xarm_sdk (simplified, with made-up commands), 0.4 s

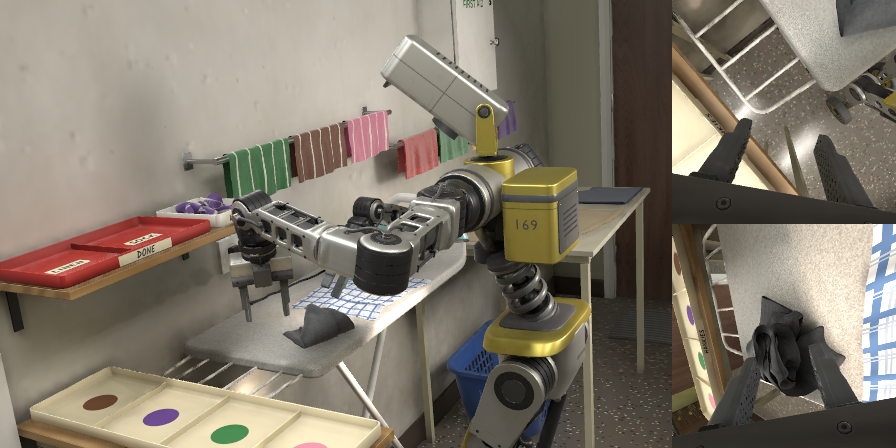R 385 124 962, 15 69 -71, 10 -73 -68, 47. L 314 443 1030, 13 -16 -98, -76 -65 1, 60. Base. Camera -568 1483 1513, 55 -80 -24, -84 -54 -10
right.set_servo_cartesian([384.8, 124.2, 961.7, -136.2, -10.0, -1.7])
right.set_gripper_position(364)
left.set_servo_cartesian([314.2, 442.6, 1029.6, 179.5, -11.9, -49.1])
left.set_gripper_position(461)
base.move(0.0, 0.0, 0.0)

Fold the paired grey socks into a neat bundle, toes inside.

right.set_servo_cartesian([381.1, 141.4, 954.3, -132.2, -0.5, -9.1])
left.set_servo_cartesian([314.1, 442.8, 1029.5, 179.5, -11.9, -49.1])
